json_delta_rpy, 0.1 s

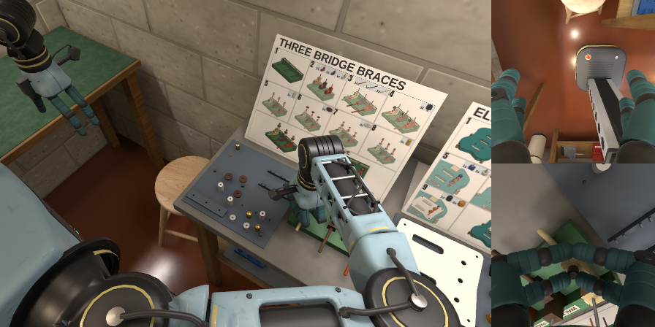R 465 -294 890, 0 -1 -100, 65 76 -1, 0, tips 19 -6 107, 19 6 107, -19 10 109, -19 -10 109. L 318 250 1047, 0 0 -100, 0 -100 0, 112, tips 19 66 131, 19 -66 131, -19 -66 131, -19 66 131. Base. Camera 93 -344 1553, 51 29 -81, 52 -86 2

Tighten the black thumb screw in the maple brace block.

{}
